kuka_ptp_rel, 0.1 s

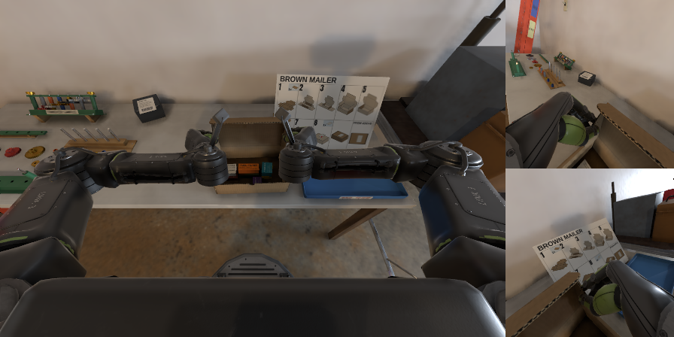R joints 71 34 -90 127 11 -110 159, 499 -117 905, 70 30 -65, 46 -89 8, 0, tips 22 37 124, 27 53 127, 5 47 124, -12 47 120, -27 49 109. L joints 67 34 -85 128 8 -116 157, 489 129 908, 73 -25 -64, -39 -92 -8, 0, tips 19 -38 125, 23 -55 127, 4 -49 122, -12 -48 120, -28 -49 110. Torso joints 343. Base. Head 0 55. Camera 94 0 1301, 57 0 -82, 0 -100 0

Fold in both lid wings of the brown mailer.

R: PTP_REL {A1 -0.83, A2 0.40, A3 -0.72, A4 0.82, A5 -2.33, A6 -0.10, A7 0.19}
R: SET_index({index_x 0.2, index_y 0.7, index_z 0.9})
L: PTP_REL {A1 -0.44, A2 0.21, A3 -1.26, A4 0.68, A5 -2.06, A6 -0.01, A7 0.58}
SET_torso({t1 -1.2})
